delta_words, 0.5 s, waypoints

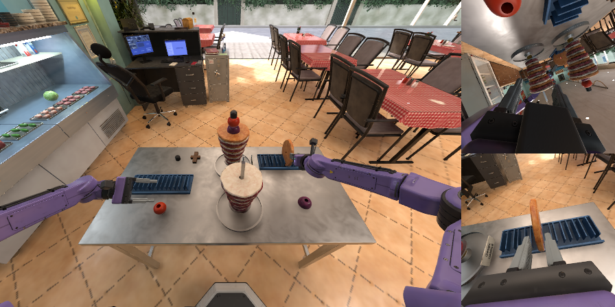R 334 568 555, -1 57 82, 100 0 1, 28. L -310 536 330, 91 36 19, 3 -52 85, 62. Base. Head 0 45. Camera 718, 0 70 71, 100 0 0

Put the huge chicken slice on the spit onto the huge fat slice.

R right 0 L left 69 down 32 near 3 tipnear 20 ccw 6 tipleft 4 open 10 B500500500
